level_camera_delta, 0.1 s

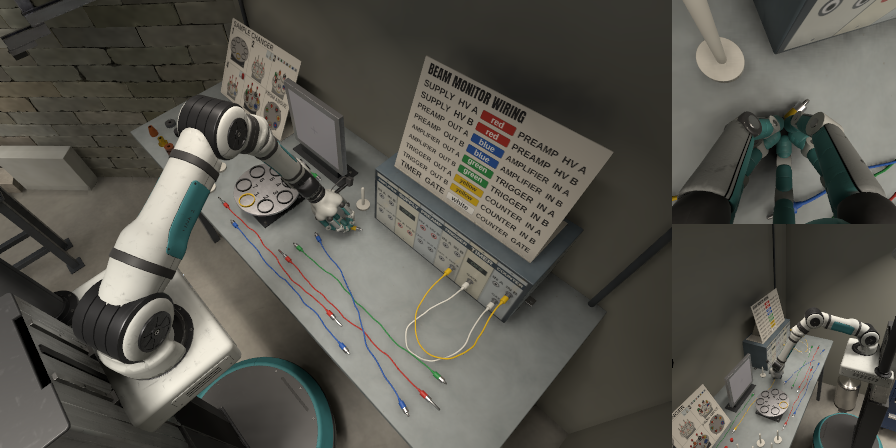R -38 1042 712, 52 85 -12, -47 16 -87, 11, tips 0 -13 147, 12 -4 146, 8 11 147, -8 11 146, -12 -4 147. Base. Camera 1064, -6 82 56, 100 7 0

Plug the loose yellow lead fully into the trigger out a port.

R500483500500500500503t500497499i503498500m502502500r498502500l491500502 B500500500
